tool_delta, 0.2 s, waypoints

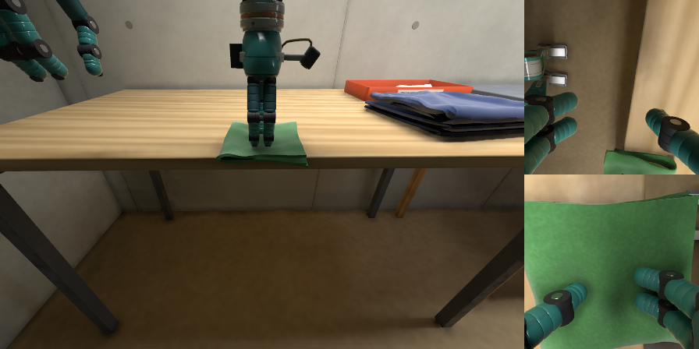R -1 123 339, -1 100 0, 0 0 -100, 38, tips 0 -29 145, 12 26 146, -12 27 146. L -231 12 271, 7 100 -5, -6 6 100, 56, tips 0 37 145, 12 -36 147, -12 -36 147. Base. Head 0 32. Camera 154, 0 53 85, 100 0 0

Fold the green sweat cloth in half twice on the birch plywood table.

R500503500500500500508t500497500i500505500m500504501 L500500500500500500499i500500500m500500500
